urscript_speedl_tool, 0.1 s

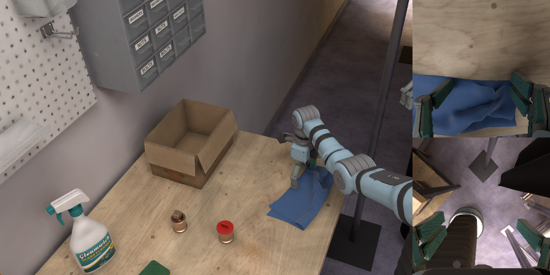R 612 800 1066, 0 100 0, 95 0 30, 120. L 211 944 920, 0 100 1, 57 -1 82, 101. Camera 1855, -6 64 77, 99 10 0

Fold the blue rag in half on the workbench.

speedl(in_tool([0.000, 0.000, 0.000, 0.00, 0.00, 0.00]), a=5) # right
rq_move(0) # right
speedl(in_tool([0.000, 0.000, 0.000, 0.00, 0.00, 0.00]), a=5) # left
rq_move(43) # left
